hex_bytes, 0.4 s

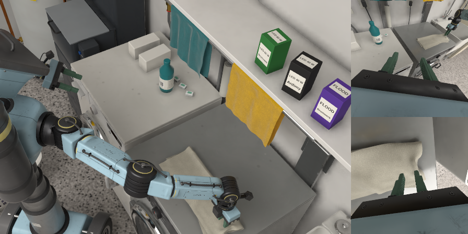R 224 1364 638, 4 100 -6, 49 -7 -87, 26. L -351 1125 1096, 89 45 -2, -6 7 -100, 58. Camera 1422, 3 77 64, 100 -3 0

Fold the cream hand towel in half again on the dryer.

73E4327048567F07A3C36800800800800800800786
